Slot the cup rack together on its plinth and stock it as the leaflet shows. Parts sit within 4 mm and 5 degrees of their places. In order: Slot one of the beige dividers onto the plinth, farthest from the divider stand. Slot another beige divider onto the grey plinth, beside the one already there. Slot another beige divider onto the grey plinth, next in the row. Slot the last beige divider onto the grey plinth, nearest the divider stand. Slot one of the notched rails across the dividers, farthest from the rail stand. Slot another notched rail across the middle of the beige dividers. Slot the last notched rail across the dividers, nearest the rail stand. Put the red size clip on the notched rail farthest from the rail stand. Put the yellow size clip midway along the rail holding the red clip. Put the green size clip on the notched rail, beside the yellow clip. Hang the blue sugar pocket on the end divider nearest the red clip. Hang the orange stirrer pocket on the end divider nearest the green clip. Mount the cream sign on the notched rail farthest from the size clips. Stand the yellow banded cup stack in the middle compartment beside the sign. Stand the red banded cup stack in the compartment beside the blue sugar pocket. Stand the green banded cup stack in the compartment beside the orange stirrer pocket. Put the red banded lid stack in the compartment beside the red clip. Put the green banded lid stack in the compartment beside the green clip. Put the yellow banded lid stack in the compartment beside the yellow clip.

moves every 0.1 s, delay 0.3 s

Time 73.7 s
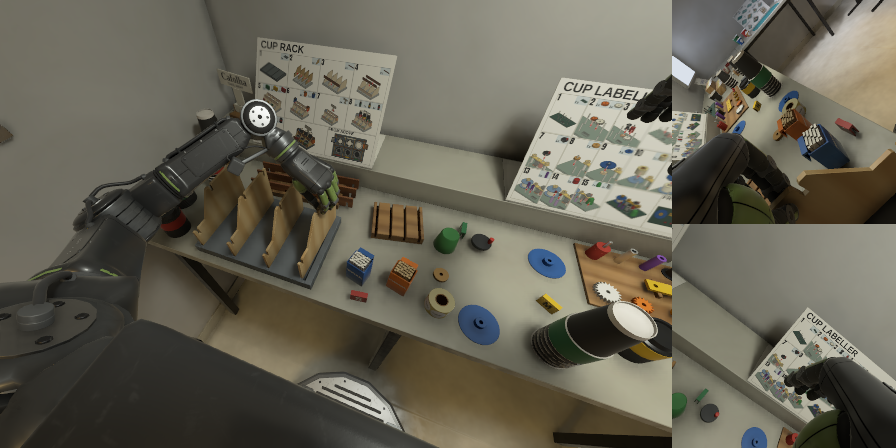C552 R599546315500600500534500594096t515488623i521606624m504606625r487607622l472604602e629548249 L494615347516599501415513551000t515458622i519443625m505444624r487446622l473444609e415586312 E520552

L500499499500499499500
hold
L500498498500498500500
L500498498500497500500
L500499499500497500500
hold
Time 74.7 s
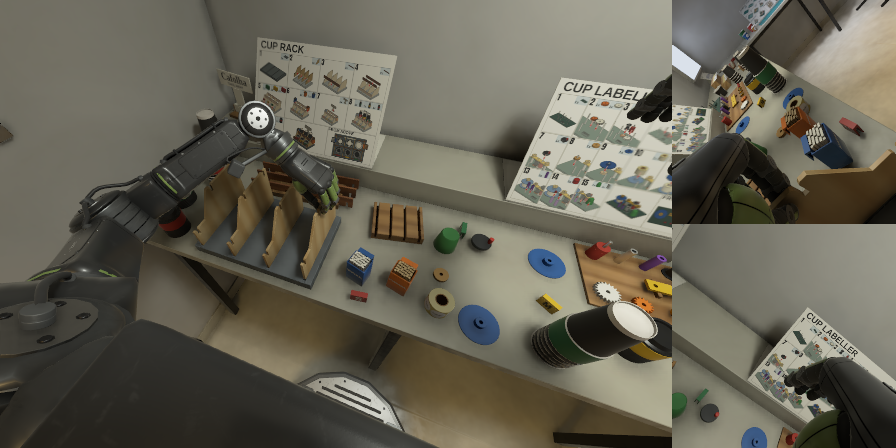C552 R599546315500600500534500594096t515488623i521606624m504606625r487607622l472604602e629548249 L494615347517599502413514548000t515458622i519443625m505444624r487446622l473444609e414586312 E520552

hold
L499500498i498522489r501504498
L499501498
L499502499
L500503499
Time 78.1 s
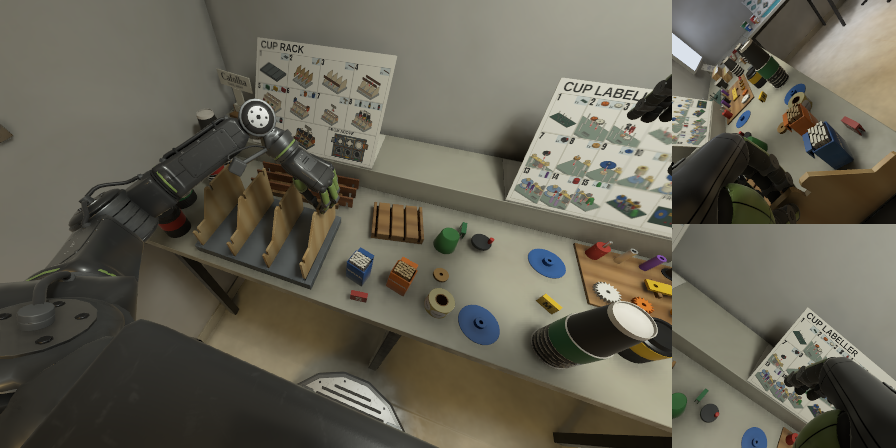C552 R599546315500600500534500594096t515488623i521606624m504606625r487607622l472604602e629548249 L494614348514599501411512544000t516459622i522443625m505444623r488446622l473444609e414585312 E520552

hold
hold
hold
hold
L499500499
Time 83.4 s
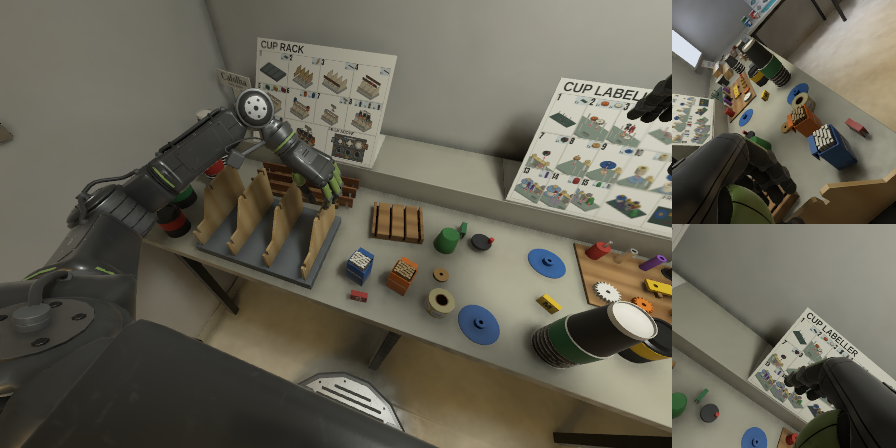C552 R599546315500600500534500594096t515488623i521606624m504606625r487607622l472604602e629548249 L494608348512599503410510543021t516471625i522435626m504436625r488435622l473433609e414583313 E520552

L494500514500485501500
L493500514500484500500
L493499514500484500500
L493499513499484501500
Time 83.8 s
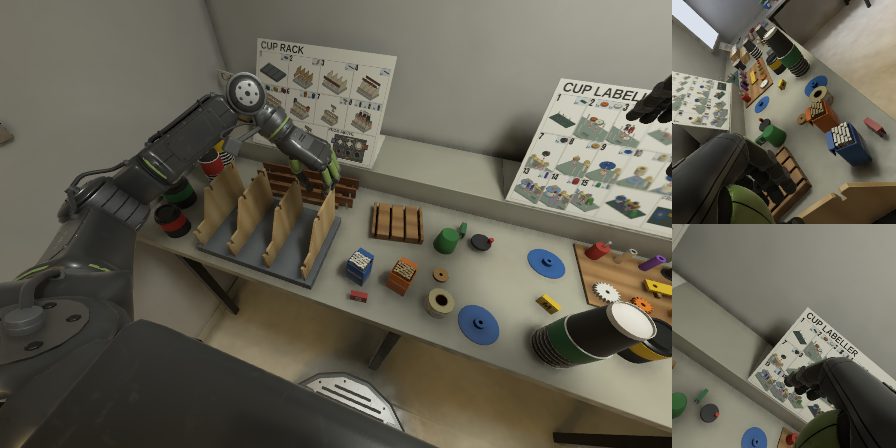C552 R599546315500600500534500594096t515488623i521606624m504606625r487607622l472604602e629548249 L492603352511599504405509529021t516471625i522435626m504436625r488435622l473433609e412580313 E520552

L493499514500484501500
L493499514500484501500
L493499515500484500500
L494499515500484500500
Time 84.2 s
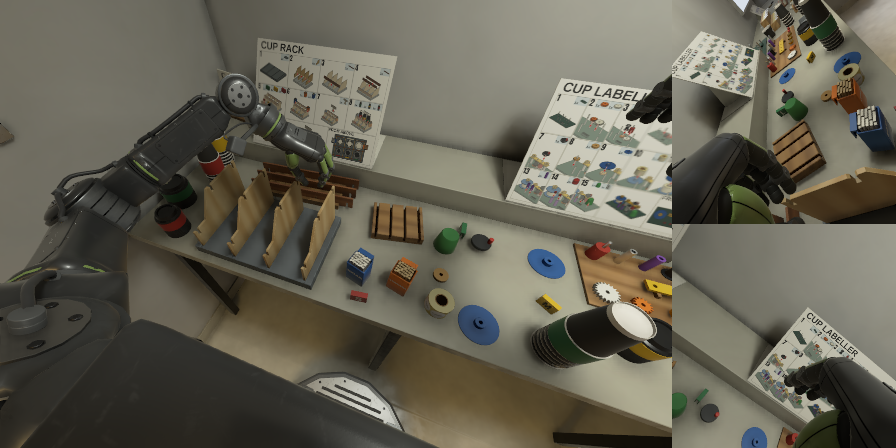C552 R599546315500600500534500594096t515488623i521606624m504606625r487607622l472604602e629548249 L489604358509599505401509506021t516471625i522435626m504436625r488435622l473433609e409579312 E520552

L494499514500484501500
L493499514499484501500
L493499514500484501500
L493500514500484501500
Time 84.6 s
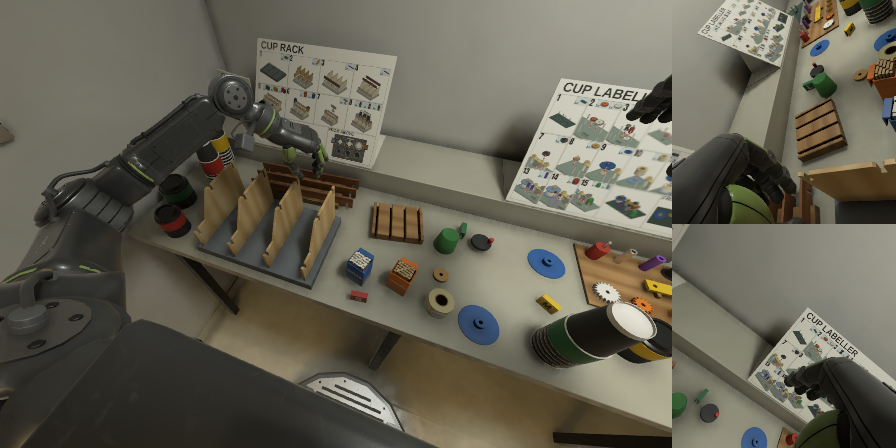C552 R599546315500600500534500594096t515488623i521606624m504606625r487607622l472604602e629548249 L487604364507600507402508485021t516471625i522435626m504436625r488435622l473433609e407578311 E520552

L494500514500484501500
L494499514500484500500
L494499513500484500500
L493499513499484501500
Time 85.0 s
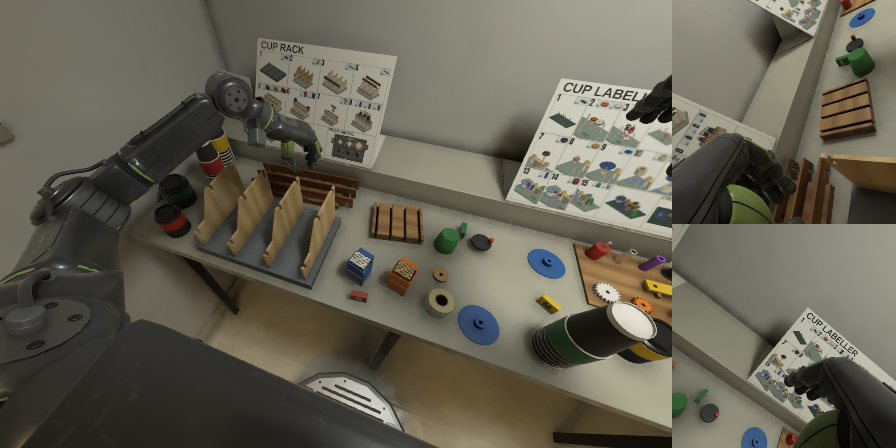C552 R599546315500600500534500594096t515488623i521606624m504606625r487607622l472604602e629548249 L484604372504600507409506459021t516471625i522435626m504436625r488435622l473433609e407578311 E520552

L494499514499484501500
L495499514500484501500
L495499514500484501500e506497506
L494499514500484501500
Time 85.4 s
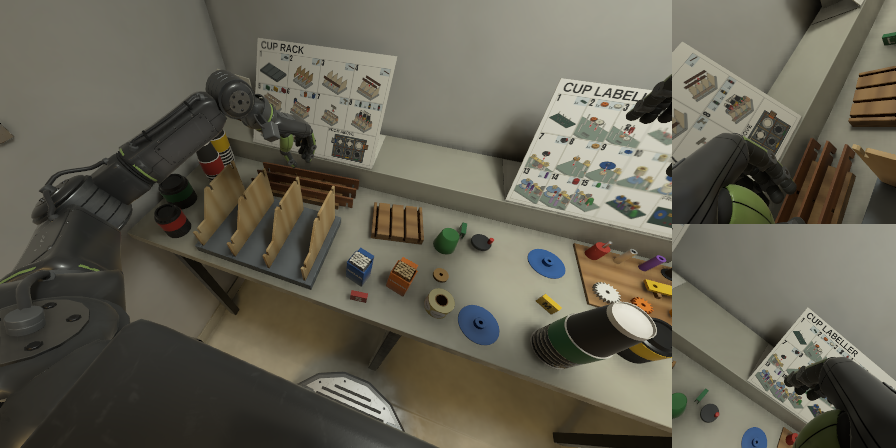C552 R599546315500600500534500594096t515488623i521606624m504606625r487607622l472604602e629548249 L481604378501600506422505438021t516471625i522435626m504436625r488435622l473433609e408577311 E520552

L494499514500484501500
L494500514500485501500
L495502513500487501500
L496506510500489501500
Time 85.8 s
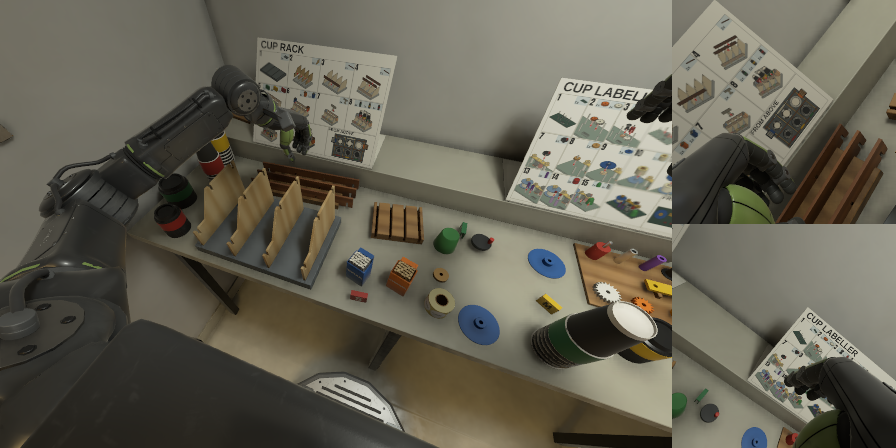C552 R599546315500600500534500594096t515488623i521606624m504606625r487607622l472604602e629548249 L478604385499600505439503421021t516471625i522435626m504436625r488435622l473433609e410576313 E520552

L498513506500492500500
L498518503500495500500
L498520501
L499521500500499500500
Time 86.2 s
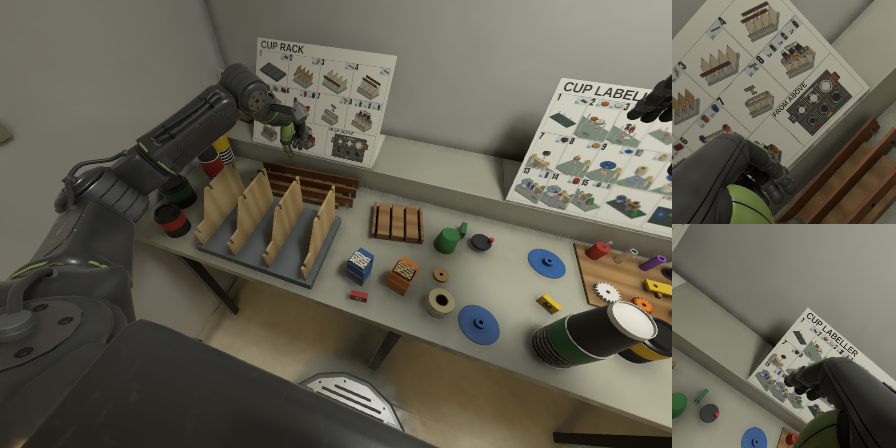C552 R599546315500600500534500594096t515488623i521606624m504606625r487607622l472604602e629548249 L476606390497600504456502410021t516471625i522435626m504436625r488435622l473433609e413577315 E520552

L500521499
L500522499
L500521499
L500520499
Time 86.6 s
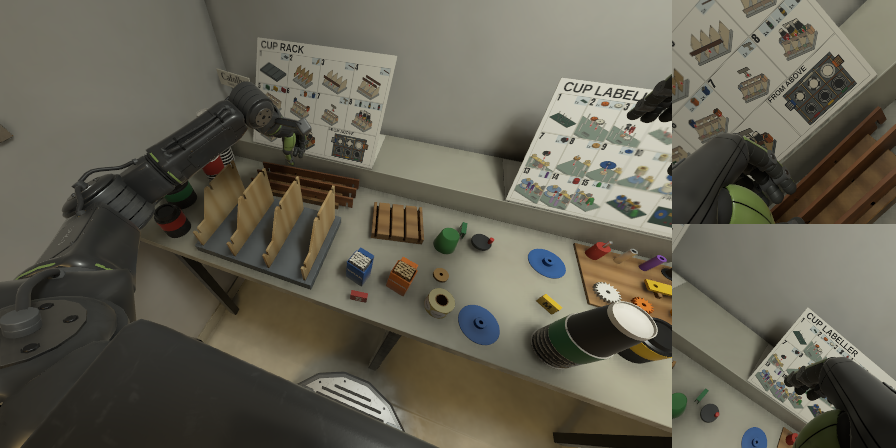C552 R599546315500600500534500594096t515488623i521606624m504606625r487607622l472604602e629548249 L475614392497600504460502408021t516471625i522435626m504436625r488435622l473433609e414580314 E520552

L500514499
L500509499
hold
hold
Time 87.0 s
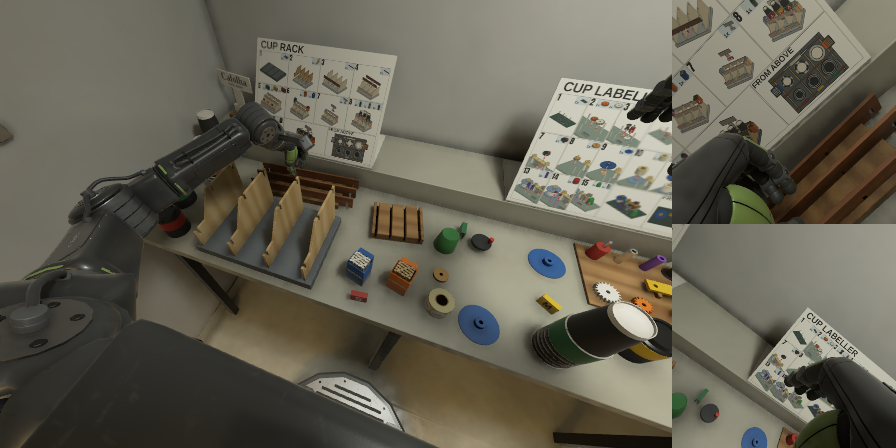C552 R599546315500600500534500594096t515488623i521606624m504606625r487607622l472604602e629548249 L475624392497600504460502408021t516471625i522435626m504436625r488435622l473433609e414584313 E520552

hold
L500501499t500495499i499503499m500501499r500504500l500504500
L499504499t501485496i499508498m500504499
L499508499t500493498i500503499m500502499
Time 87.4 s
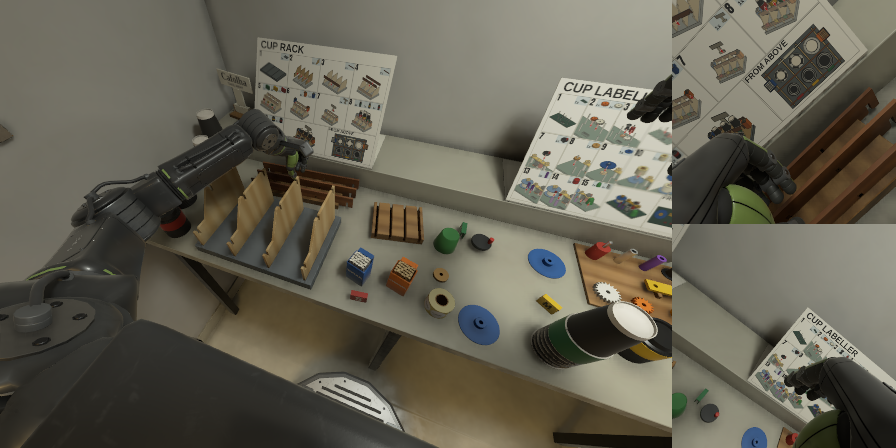C552 R599546315500600500534500594096t515488623i521606624m504606625r487607622l472604602e629548249 L475626392497600504460502408021t516471625i522435626m504436625r488435622l473433609e414585313 E520552

L499509499t501485495i500508498m500504499
L500510498t499506502i500499501m500501501
L501511498t500498500i500502500m500501500
L501512499t499510504i500495502m500498501
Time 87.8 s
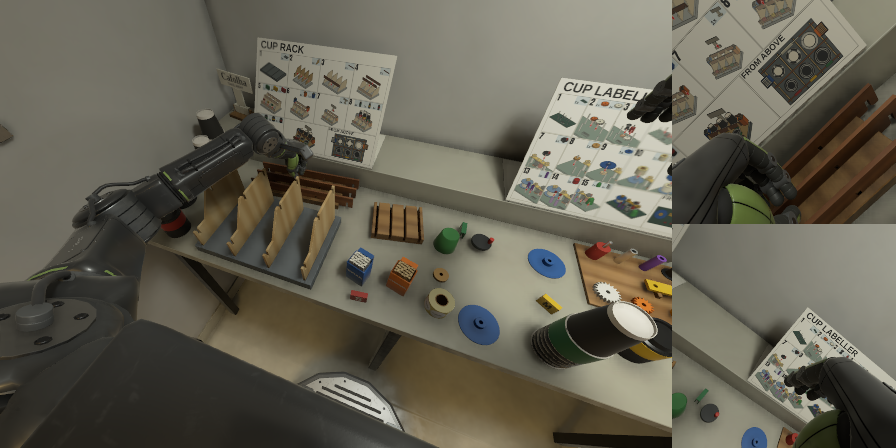C552 R599546315500600500534500594096t515488623i521606624m504606625r487607622l472604602e629548249 L475629392497600504460502408007t516461622i521440624m504439624r488439622l473437609e414585312 E520552

L500511500i500498501m500500501
L499510500m500500501
L499510499501500501500t500502500m500501500
L500511498
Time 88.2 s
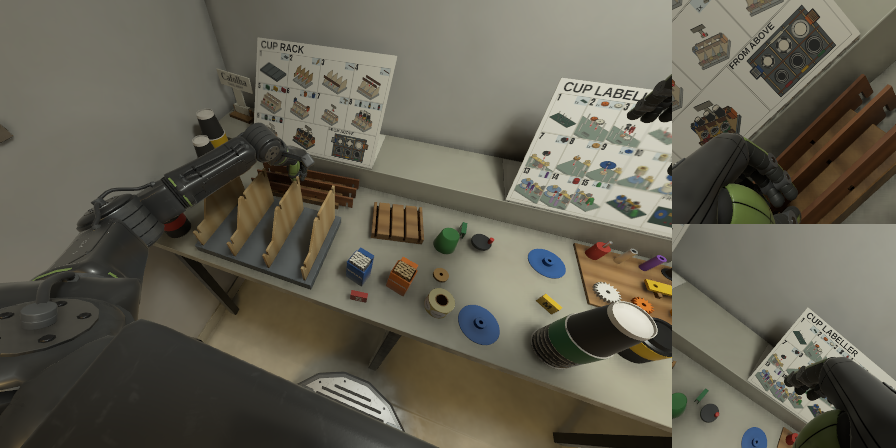C552 R599546315500600500534500594096t515488623i521606624m504606625r487607622l472604602e629548249 L475634392497600504460502408009t515463624i521440625m504439625r488439622l473437609e415587312 E520552

L500512498
L499511499e502501500
L499510499
L500508500
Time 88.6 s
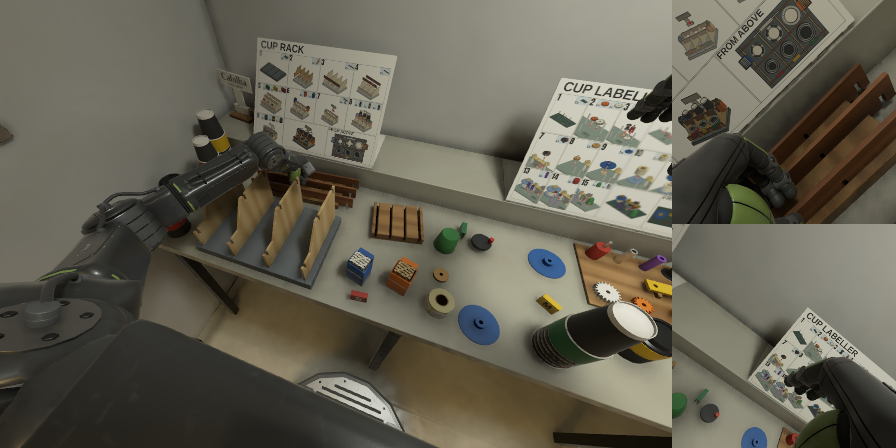C552 R599546315500600500534500594096t515488623i521606624m504606625r487607622l472604602e629548249 L475639392496600504460502408012t515467624i521440625m504440625r488439622l473437609e416589311 E520552

L500507499
hold
L500500499
hold
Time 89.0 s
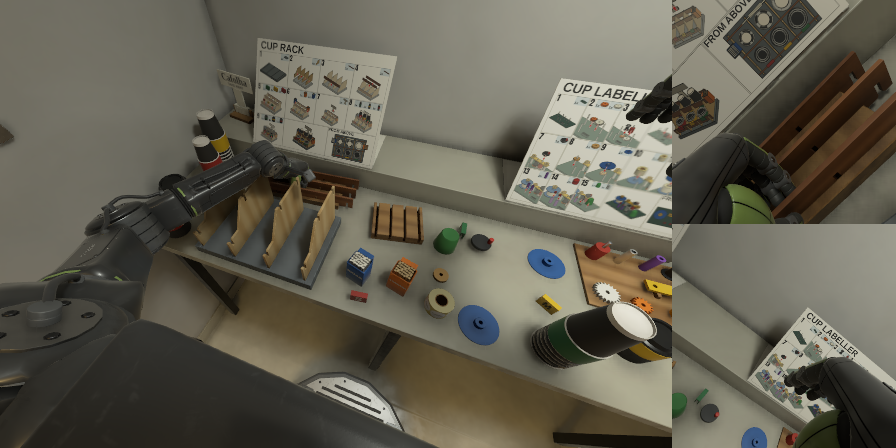C552 R599546315500600500534500594096t515488623i521606624m504606625r487607622l472604602e629548249 L475644392496600504460502408012t515467624i521440625m504440625r488439622l473437609e416591310 E520552

hold
Lt500498500i500503500m500502500r500502500l500502500
Lt500496500i500505500m500505500r500505500l500505500
Lt500496500i500505500m500505500r500505500
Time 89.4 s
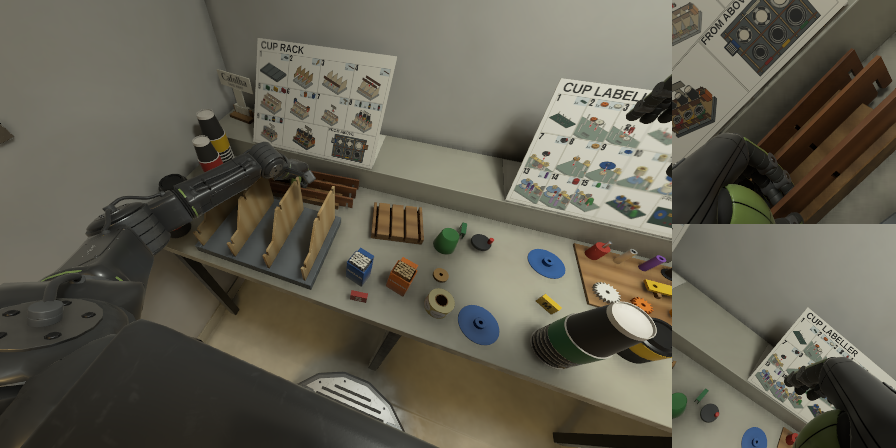C552 R599546315500600500534500594096t515488623i521606624m504606625r487607622l472604602e629548249 L475645392496600504460502408012t515467624i521440625m504440625r488439622l473437609e416591310 E520552

Lt500496500i500506500m500505500r500505500l500505500
Lt500498500i500503500m500505500r500505500l500505500
Lt500498499i500503499m500501500r500507500l500507500
Lt502482493i499510496m500503498r500505500l500505500
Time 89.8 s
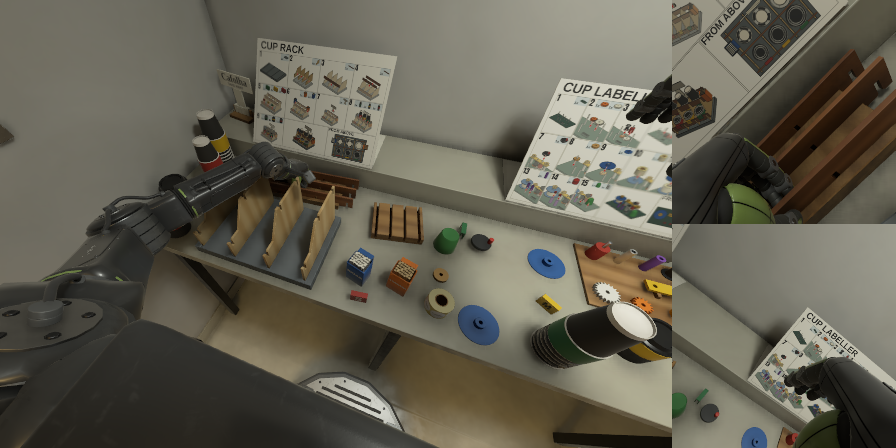C552 R599546315500600500534500594096t515488623i521606624m504606625r487607622l472604602e629548249 L475645392496600504460502408005t515464624i521444626m504444625r488443622l473441609e417591310 E520552

Lt504468485i499517492m501506496
Lt505462479i498521489m501509494r501506497
L500498499t504464480r501507496
L500496499i496523489m500510495l500501500
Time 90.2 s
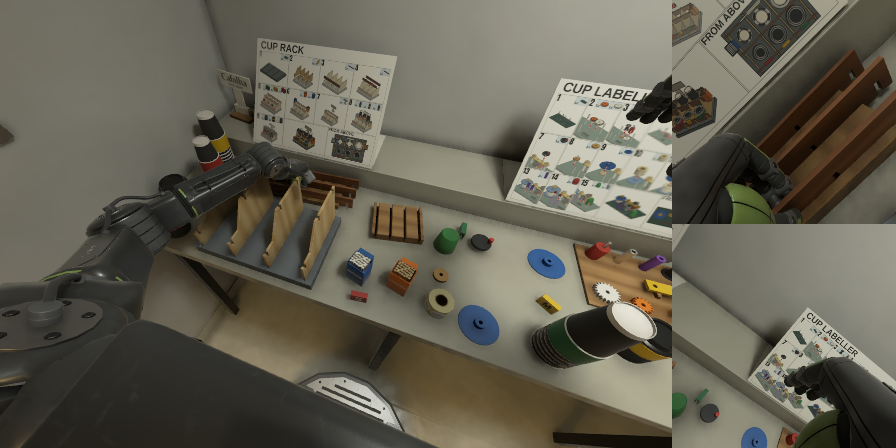C552 R599546315500600500534500594096t515488623i521606624m504606625r487607622l472604602e629548249 L475645392496600504460502408001t515462624i521445626m504447625r487449622l472448609e417591310 E520552

L500494498
L500488498
L499482499
L499477500
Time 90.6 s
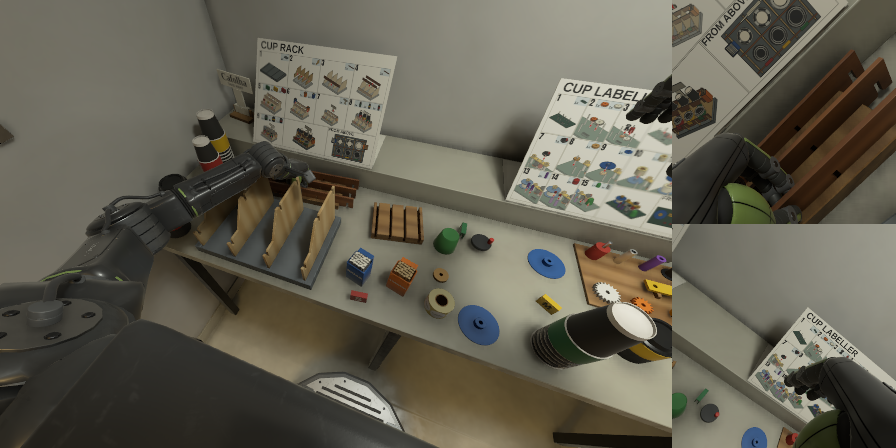C552 R599546315500600500534500594096t515488623i521606624m504606625r487607622l472604602e629548249 L475645392496600504460502408000t516460623i522445626m504447625r487449622l472449609e416591310 E520552

L500474500
L500473499i498525488
L500472499
L499472499
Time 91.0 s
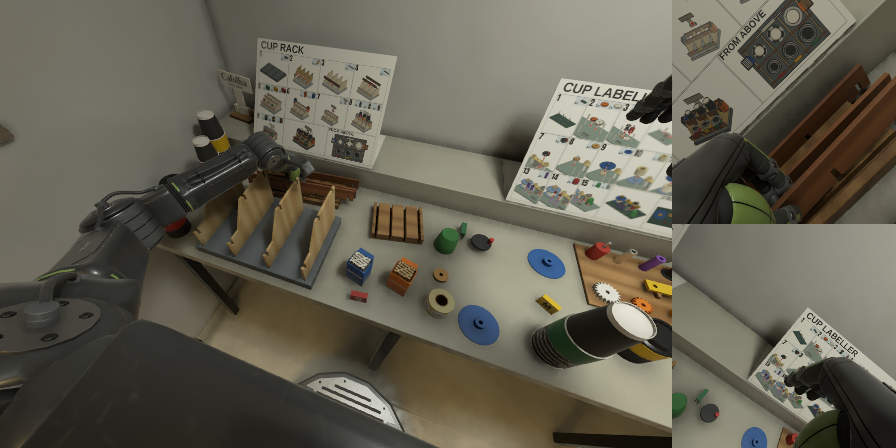C552 R599546315500600500534500594096t515488623i521606624m504606625r487607622l472604602e629548249 L475637392496600505460503408000t516460623i521445626m504447625r487451621l472449609e415589311 E520552

L500473499
L501474500
L501473500
L500474500
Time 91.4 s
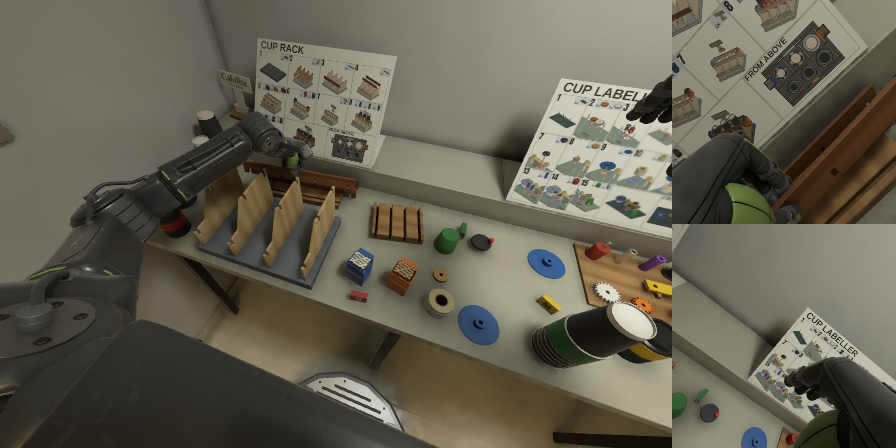C552 R599546315500600500534500594096t515488623i521606624m504606625r487607622l472604602e629548249 L475626392496600505460503408000t516460623i521445626m504447625r487451621l472449609e414585312 E520552

L500477499
L500483498
L500488498
L500493498t502465481i498525487r501504498
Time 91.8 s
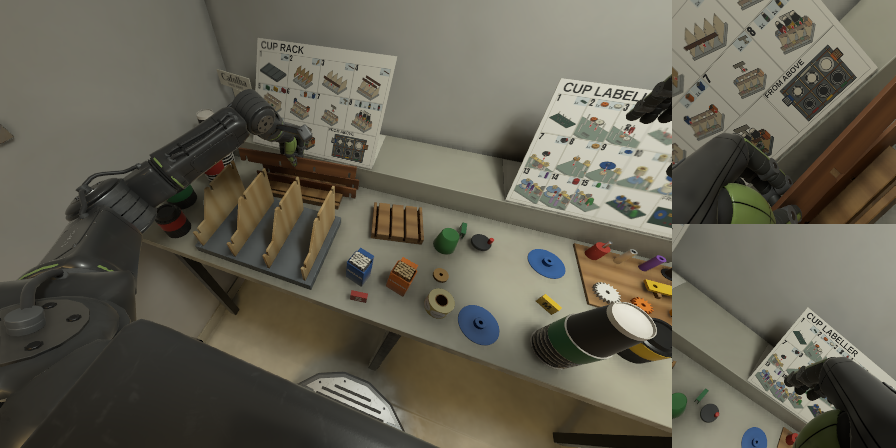C552 R599546315500600500534500594096t515488623i521606624m504606625r487607622l472604602e629548249 L475615392496600504460502408000t516460623i521445626m504448625r487451621l472449609e414581314 E520552

hold
hold
L500496499
L500491499500501499500
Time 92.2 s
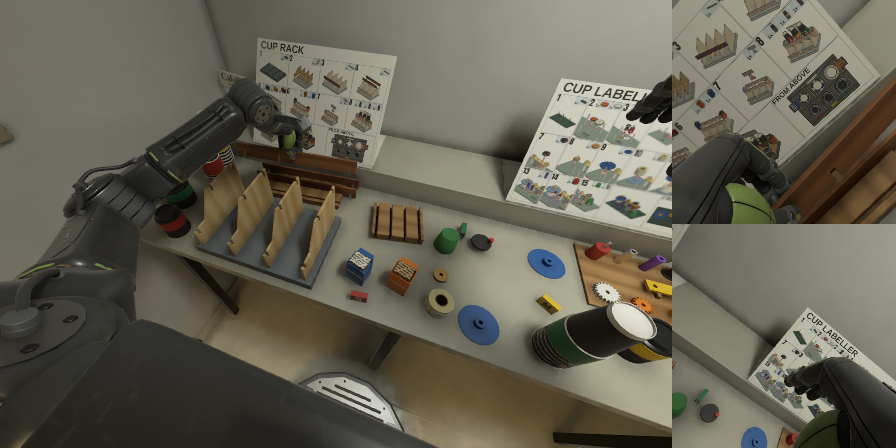C552 R599546315500600500534500594096t515488623i521606624m504606625r487607622l472604602e629548249 L475611392496600504460502408000t516460623i521445626m504447625r487451621l472449609e414580315 E520552

L499484498501503499500
L497478495502504498500
L493475488502505498500
L488476480502505498500e478488489
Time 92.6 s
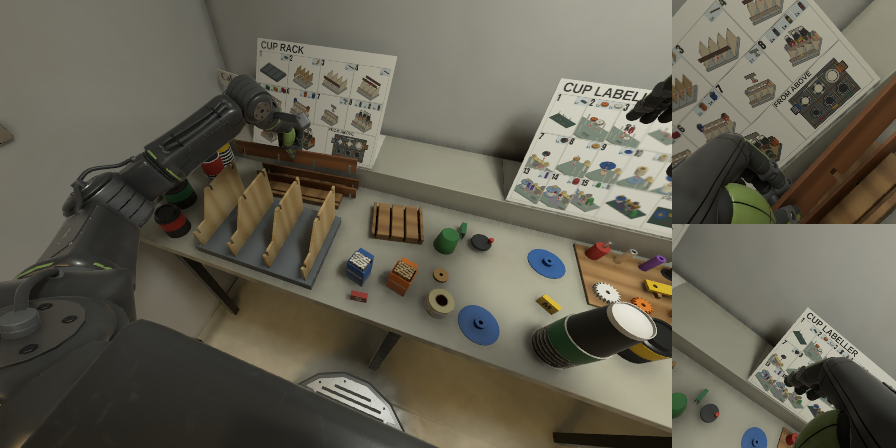C552 R599546315500600500534500594096t515488623i521606624m504606625r487607622l472604602e629548249 L475609392497600504459503409000t516460623i521445626m504448625r487451621l472449609e414579315 E520552

L484484468501504498500
L481492458500503498500
L480498455500503499500t501466481m501508496
L480499456501502499500
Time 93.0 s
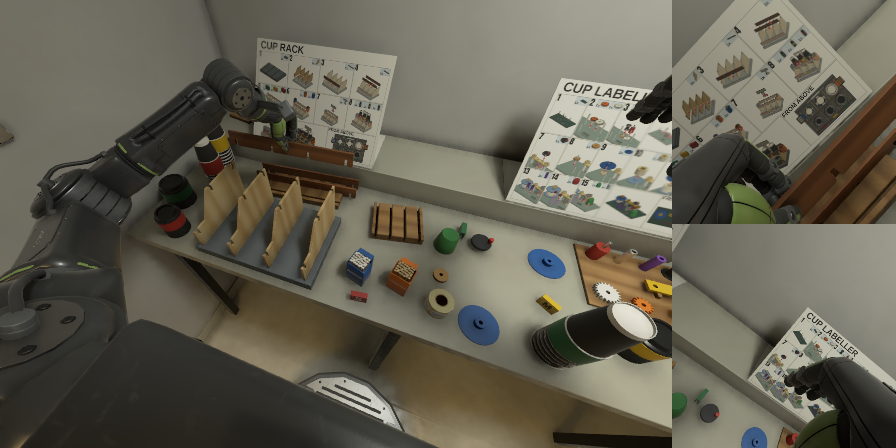C552 R599546315500600500534500594096t515488623i521606624m504606625r487607622l472604602e629548249 L472600386500600508453507412000t516460623i521445626m504448625r487451621l472449609e408575312 E520552

L481500455500502499500
L481500455500502499500
L481501455500502499500
L481501456500502499500
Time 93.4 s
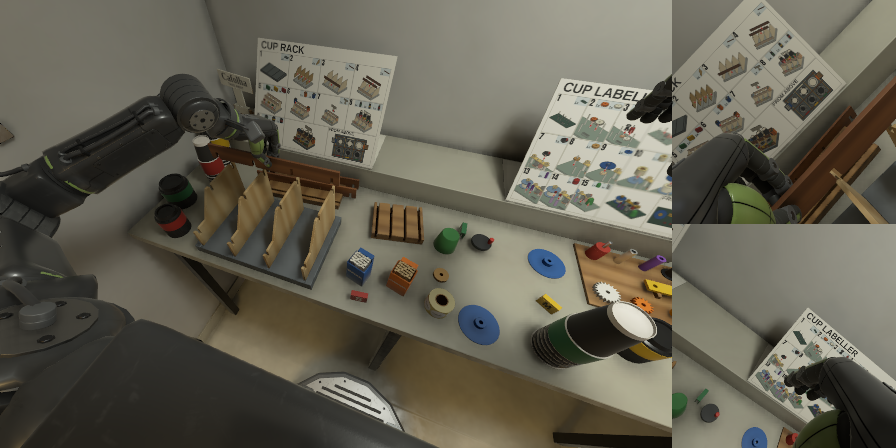C552 R599546315500600500534500594096t515488623i521606624m504606625r487607622l472604602e629548249 L465599370501600509450509414000t516460623i521445626m505447625r487451621l472449609e392569299 E520552

L483507457500502499500e486449457
L484514459500502499500
L487520464
L490523472
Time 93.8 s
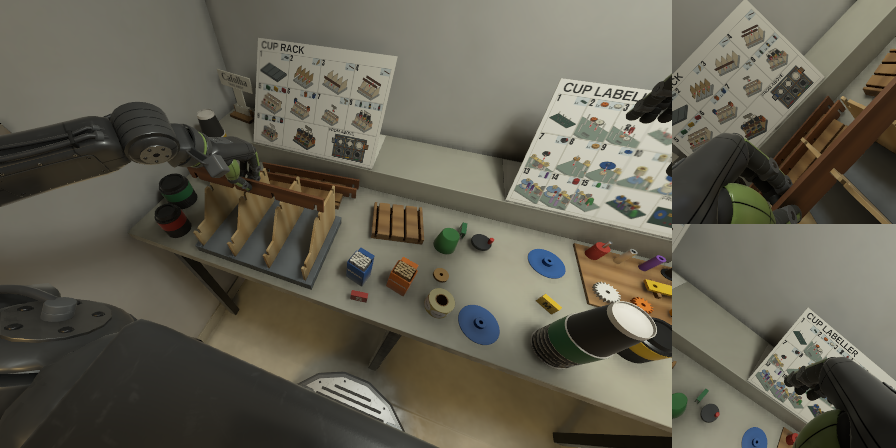C552 R599546316500600500534500594096t515488623i521606624m504606625r487607622l472604602e629548249 L456600349503599510447510416000t516460623i521445626m505447625r487451621l472449609e381550281 E520552

L493524480
L495521487t500466482i498526487
L497518493
L499518496
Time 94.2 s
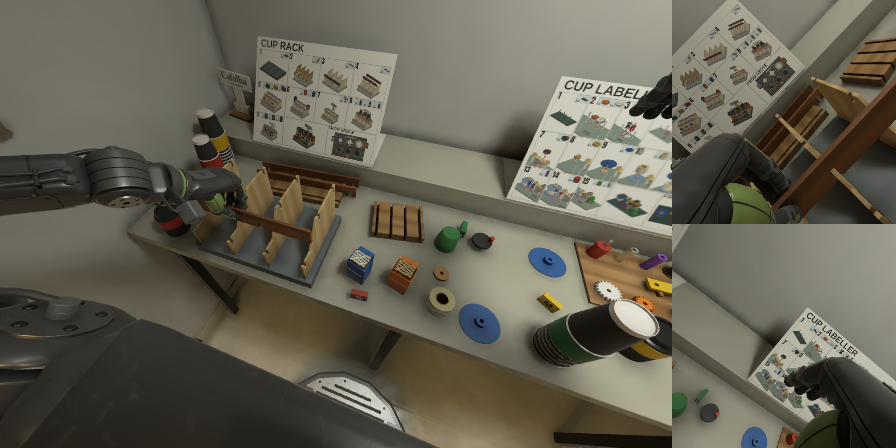C552 R599545316500600500534500594096t515488623i521606624m504606625r487607622l472604602e629547250 L451608335504599510446511416000t516460623i521445626m505447625r487451621l472449609e379534268 E520552

L500517498
L501516499
L500513500
L500509500
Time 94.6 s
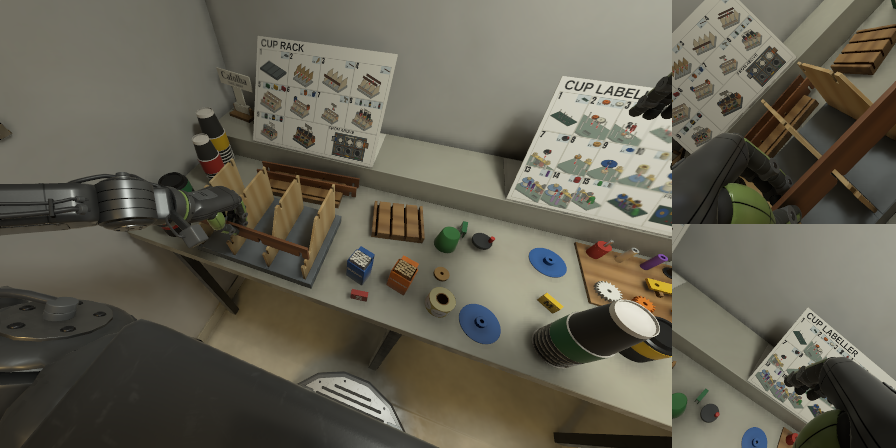C552 R599545316500600500534500594096t515488623i521606624m504606625r487607622l472604602e629547250 L449617333504599510446510416000t516460623i521445626m505447625r487450621l472449609e379536268 E520552

hold
hold
L500499498
hold
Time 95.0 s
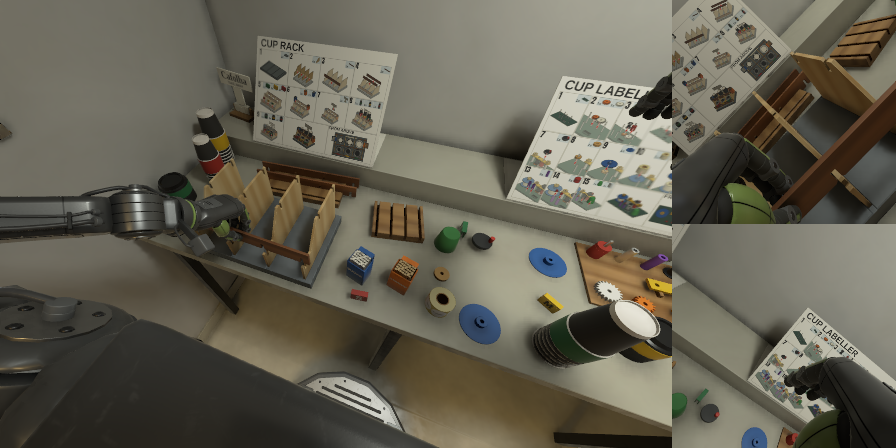C552 R599545316500600500534500594096t515488623i521606624m504606625r487607622l472604602e629547250 L449622333504599510446510416000t516460624i521445626m505447625r487450621l472449609e378540270 E520552

hold
L500501499500499500500
L500504500500498500500
L500505500
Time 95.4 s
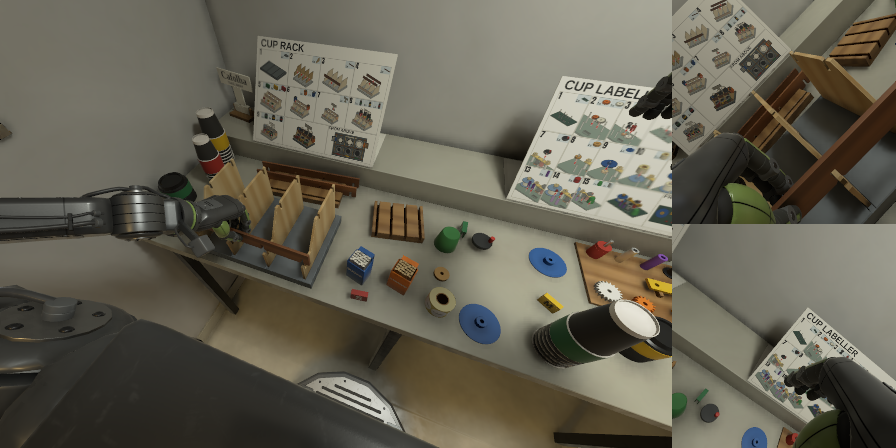C552 R599545316500600500534500594096t515488623i521606624m504606625r487607622l472604602e629547250 L449622333504599510446510416000t516460624i521445626m505447625r487450621l472449609e378540270 E520552

L500504500501498500500
L500502499
hold
hold
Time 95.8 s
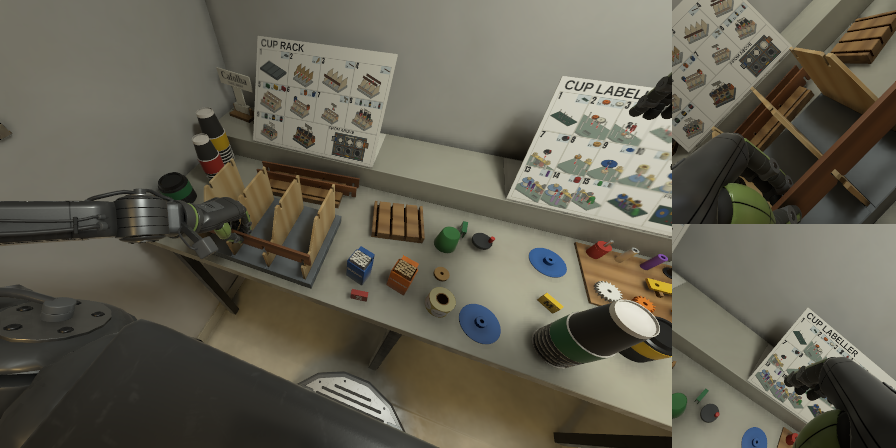C552 R599545316500600500534500594096t515488623i521606624m504606625r487607622l472604602e629547250 L449624333504599510448510415000t516460624i521445626m505447625r487450621l472449609e378542271 E520552

hold
L500500499
hold
L500501498i497526486
L500502498
L500503499
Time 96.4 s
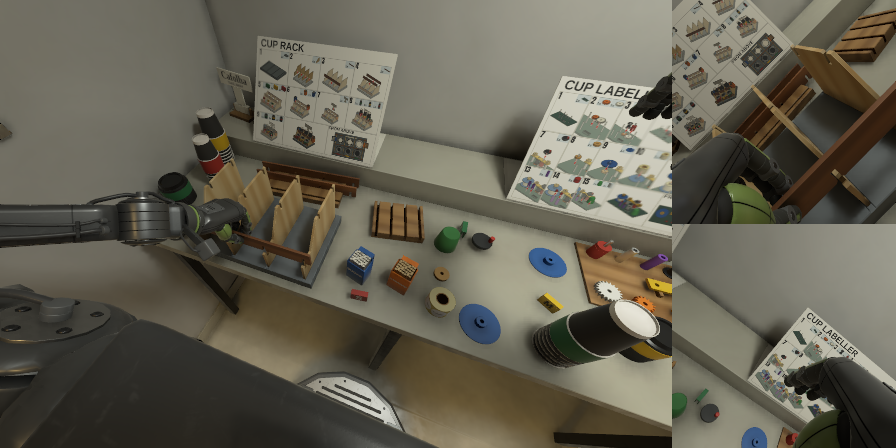C552 R599545316500600500534500594096t515488623i521606624m504606625r487607622l472604602e629547250 L449625333504599510449511415000t516460624i521445626m505447625r487450621l472449609e378542272 E520552

L500503499
L500503499
L500503499500500501500
L500504499
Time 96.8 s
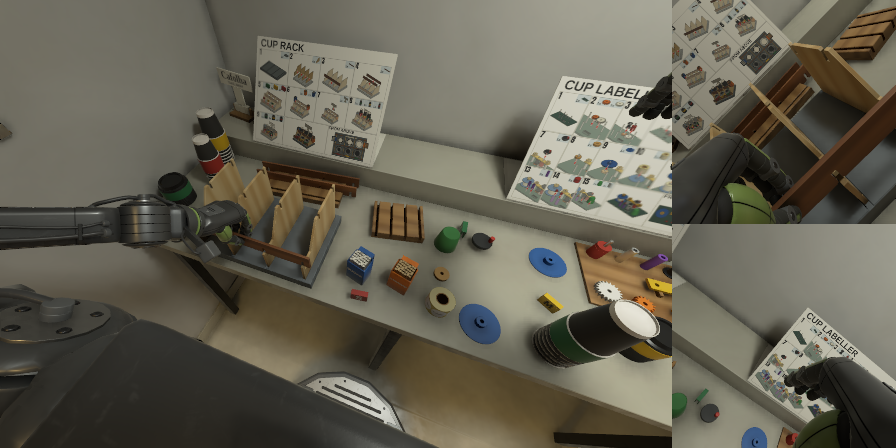C552 R599545316500600500534500594096t515488623i521606624m504606625r487607622l472604602e629547250 L449626333504599510449511415000t516461624i522446626m505447625r487450621l472449609e378543272 E520552

L500506499
L500507498
L500507498
L500507499
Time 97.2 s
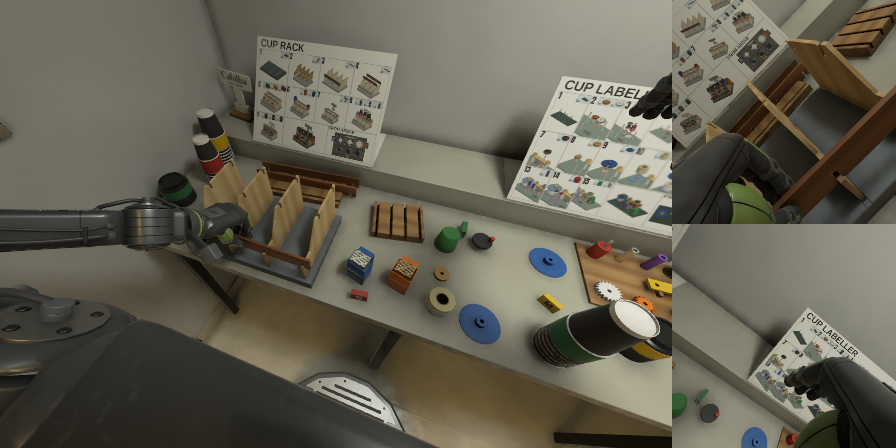C552 R599545316500600500534500594096t515488623i521606624m504606625r487607622l472604602e629547250 L449628333503599510449510415000t516461624i522446626m505447625r487450621l472449609e378544273 E520552

L500507499
L500508498
L501507497
L501508498
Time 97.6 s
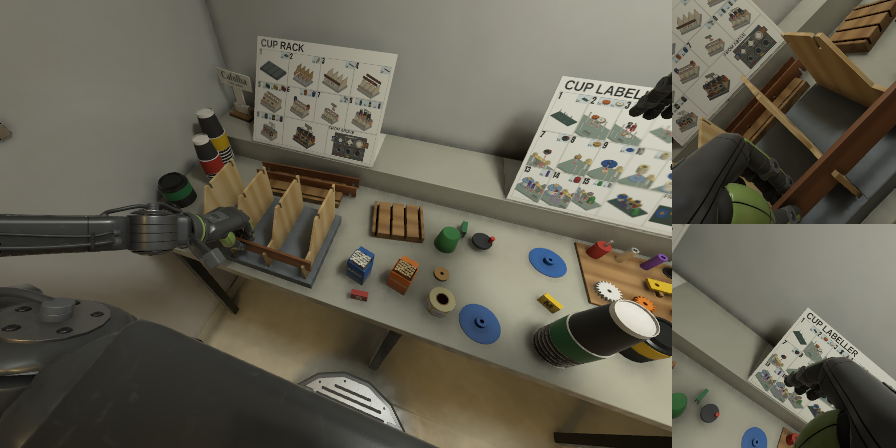C552 R599545316500600500534500594096t515488623i521606624m504606625r487607622l472604602e629547250 L449631333503599510449510415000t516461624i522445626m505447625r487450621l472449609e379546274 E520552

hold
Lt505464480i497522489m500509495
hold
L500507497
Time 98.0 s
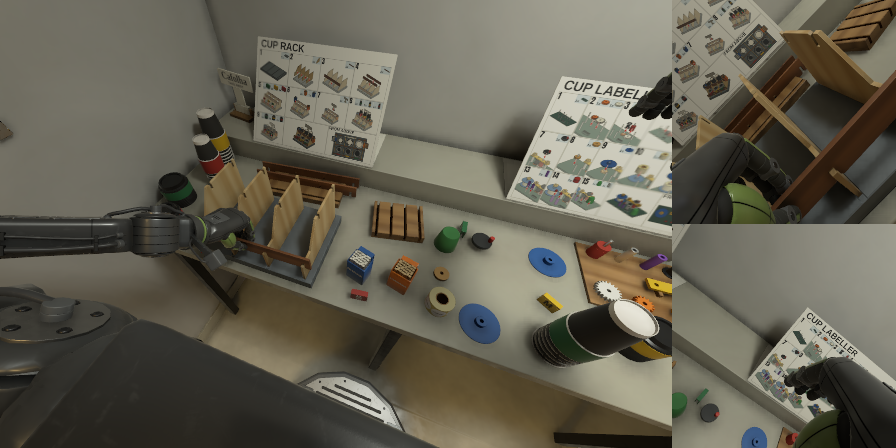C552 R599545316500600500534500594096t515488623i521606624m504606625r487607622l472604602e629547250 L449632334503599511449511415000t516461623i522445626m505447625r487450621l472449609e379547275 E520552

L501505497
L501503498
L501501498
L501499498
hold
L501499498
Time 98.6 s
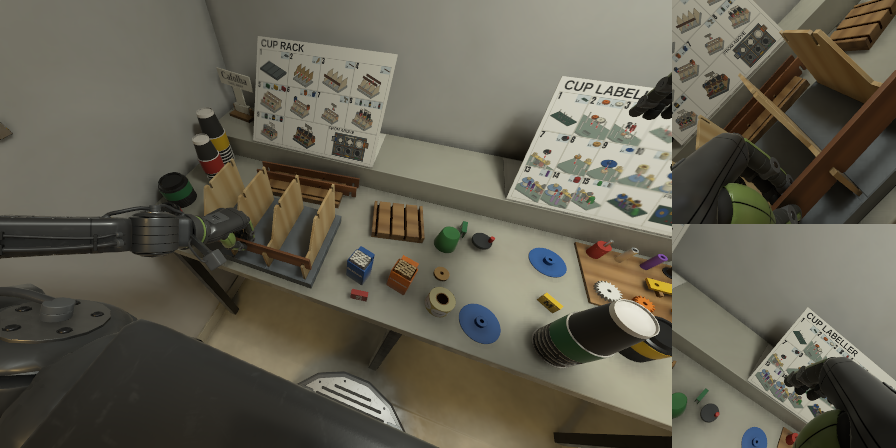C552 R599545316500600500534500594096t515488623i521606624m504606625r487607622l472604602e629547250 L449632333503599511449511415000t517460623i522445626m505447625r487450621l472449609e379547275 E520552

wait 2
Lt501481492i498512495m500505497r501502499
Lt499500500i500501500m500501500r500500501
Lt500502500i500498500m500498500r500498500l500498500
Lt500504500i500496500m500496500r500495500l500495500
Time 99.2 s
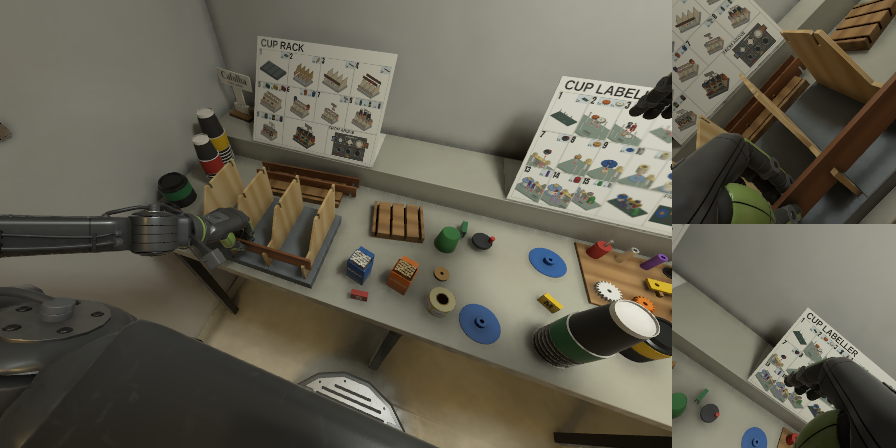C552 R599545316500600500534500594096t515488623i521606624m504606625r487607622l472604602e629547250 L449632333503599510449510415000t517460623i523445626m505447625r487450621l472449609e379546274 E520552

Lt500509500i500488500m500490500r500490499l500487500
Lt499510500i500490499m500489500
Lt499506500i499495499m500493500r500490500
Li499501499r500494500l500494500
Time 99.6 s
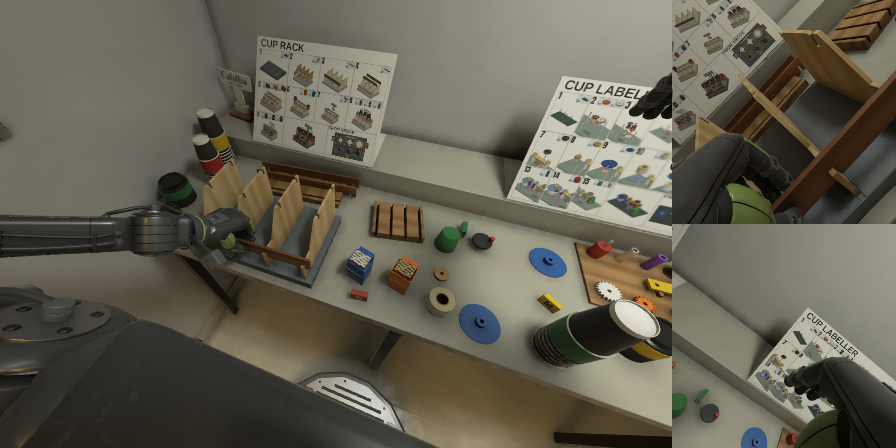C552 R599545316500600500534500594096t515488623i521606624m504606625r487607622l472604602e629547250 L449632333503599510449510415005t516463624i523442626m504445625r487447622l472447609e379546274 E520552

Lt499500501i499502500
Lr500499500
hold
hold
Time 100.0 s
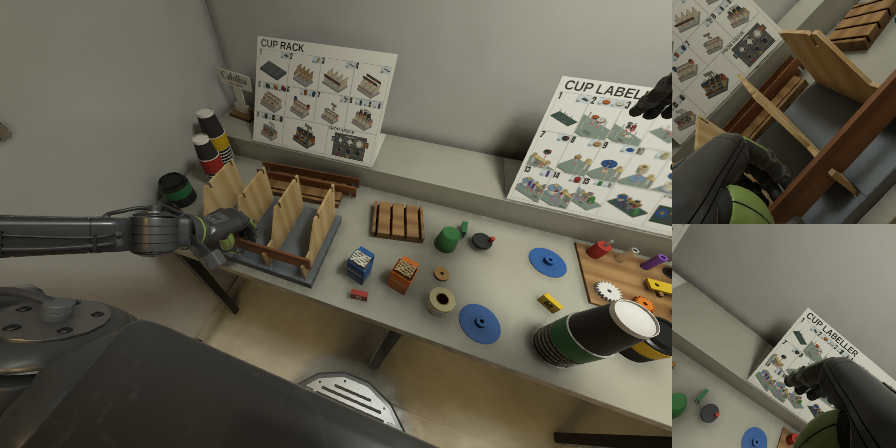C552 R599545316500600500534500594096t515488623i521606624m504606625r487607622l472604602e629547250 L449632333503599510449510415022t516471624i522434625m504435625r487435621l472434609e379546274 E520552

hold
L500496499
L500493498
L500487498
L500482499
L500480499
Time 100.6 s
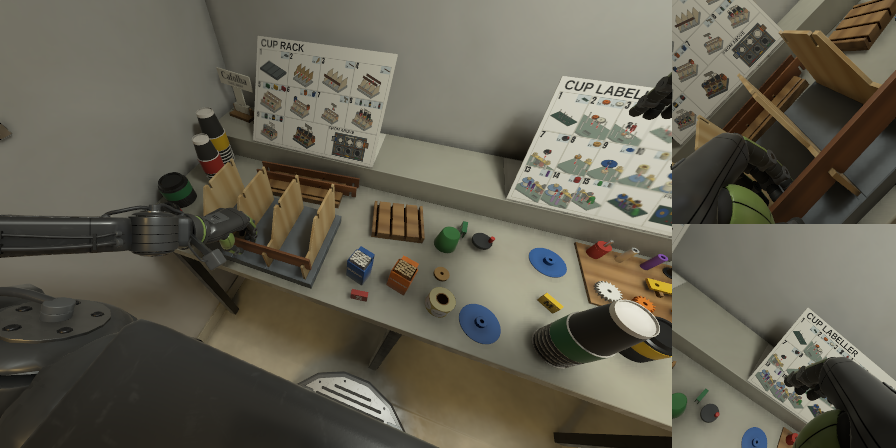C552 R599545316500600500534500594096t515488623i521606624m504606625r487607622l472604602e629547250 L449632333503599510449510415021t515471625i521435626m504435625r487435621l472433609e379546274 E520552

L499482499
L500486499
L500491499
L500495499
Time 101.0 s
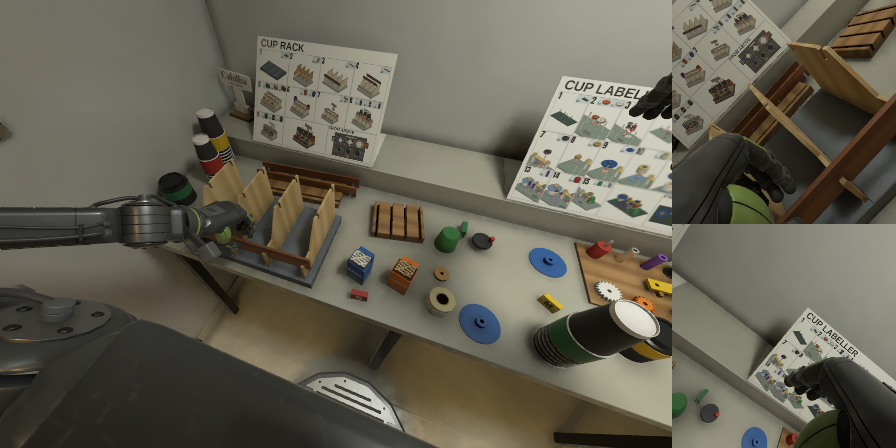C552 R599545316500600500534500594096t515488623i521606624m504606625r487607622l472604602e629547250 L449625333503599510449510415021t515471625i521435626m504435625r487435621l472433609e378542272 E520552

hold
hold
hold
L502499499500501500500t500494500i500506500m500504501r500505500l500505500
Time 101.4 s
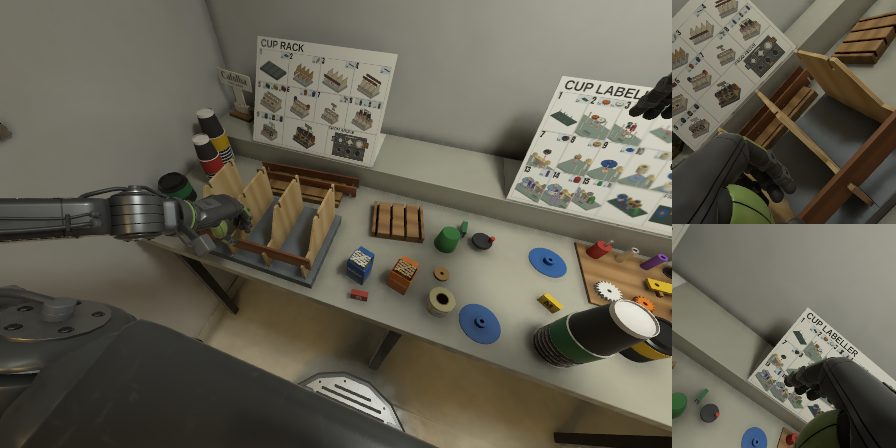C552 R599545316500600500534500594096t515488623i521606624m504606625r487607622l472604602e629547250 L449621333503599510449510415021t515471625i521435626m504435625r487435621l472433609e378540270 E520552

L505499498499503500500
L509499497499505500500t500494500i500506500m500505500r500505500l500505500
L513498495499506501500t500494500i500506500m500506500r500505500l500505500
L518497493499509501500t500495500i500506500m500506500r500505500l500505500
L522497492498511501500t500494500i500507500m500506500r500505500l500505500
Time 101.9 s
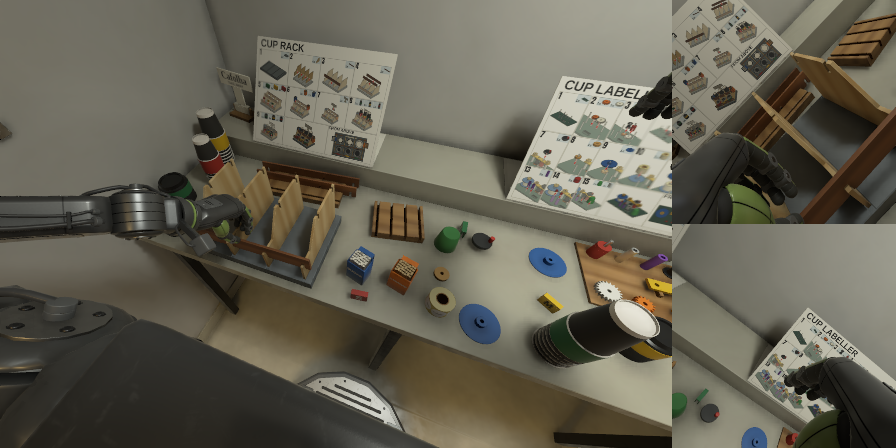C552 R599545316500600500534500594096t515488623i521606624m504606625r487607622l472604602e629547250 L450621332503600509446509416012t515466625i521440626m504438626r487439621l472437609e378540270 E520552

L526497492497513501500t500494499i500506499m500506499r500505500l500505500
L529497491497514501500t500494498m500503499r500505500l500505500
L529496490498515502500t502483493i499510496m500505498
L529496489498515502500t504471485i498517492m500508496
